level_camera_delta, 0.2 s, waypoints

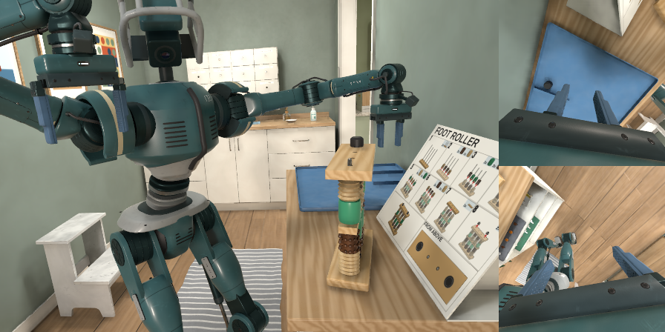R -276 62 563, 0 100 0, -67 0 -74, 110. L 426 217 1035, -1 100 0, -99 -1 -10, 45. Base. Camera 408, -2 25 97, 100 7 0

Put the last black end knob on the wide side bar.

L530528534500507500500
